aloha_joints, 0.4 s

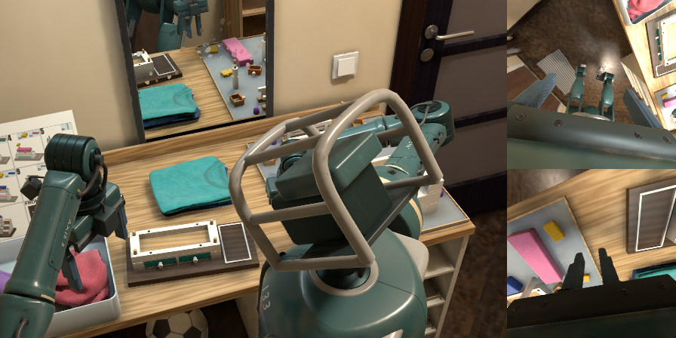R joints 89 98 -108 128 -111 74 -95, 301 -430 111, 10 -12 -99, 79 62 0, 24. L joints 111 26 -72 93 -68 115 -106, 406 95 435, 0 0 -100, 0 -100 0, 110. Torso joints 407. Base. Camera -135 588 1205, 35 -67 -65, -89 -45 -1
[1.938, 0.460, -1.264, 1.619, -1.183, 2.001, -1.844, 1.00, 1.557, 1.718, -1.883, 2.237, -1.938, 1.297, -1.650, 0.22, 0.407, 0.000, 0.000, 0.000]

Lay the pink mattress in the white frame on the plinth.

[1.939, 0.460, -1.265, 1.620, -1.184, 2.001, -1.844, 1.00, 1.578, 2.007, -1.889, 2.125, -1.791, 1.281, -2.083, 0.22, 0.407, 0.000, 0.000, 0.000]
